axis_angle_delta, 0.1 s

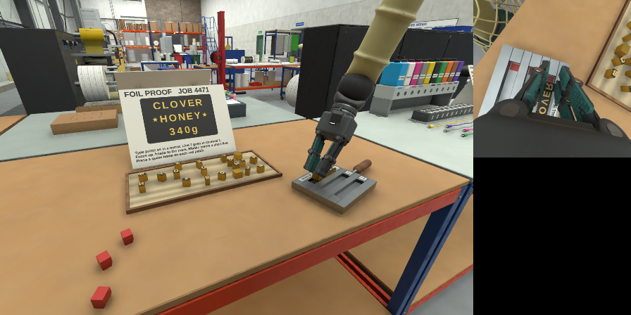R 518 -389 926, -3 55 -84, 100 4 -1, 20. Base. Camera 225 105 1210, 72 -55 -43, -61 -80 0

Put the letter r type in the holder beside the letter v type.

position: 0.0 0.0 -0.4; rotation: -0.22 0.52 0.82 0.1; gripper: 1.0
base: 0.0 0.0 0.0
